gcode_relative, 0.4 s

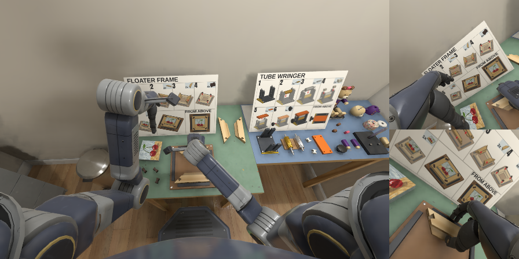R 428 -6 38, 0 1 -100, 100 -3 0, 40, tips 15 19 124, 24 74 125, 7 74 125, -10 41 66, -22 40 59. L 448 121 275, 0 0 -100, -100 0 0, 96, tips 15 12 123, 21 -106 124, 4 -106 125, -13 -107 122, -28 -104 102. Base. Camera 103 -3 710, 54 -3 -84, -5 -100 0

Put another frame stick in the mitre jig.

T1 G91 G1 X1.1 Y-3.7 Z21.7 A0.0 B0.0 C2.0 S40.4
T1 M100 (ring) 0.0 -1.0 0.1
T1 M100 (little) 0.9 -1.1 0.6
